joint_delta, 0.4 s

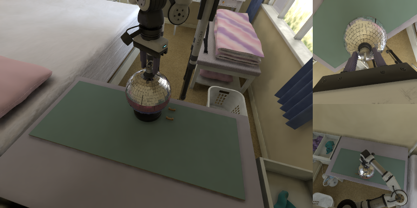R joints 68 108 -77 121 -67 91 79, 629 -23 274, -1 1 -100, -40 -92 0, 45. Torso joints 637. Base. Camera 1069 97 604, -64 -12 -76, -26 96 7

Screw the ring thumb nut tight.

R494481509499489520371500 B500500500
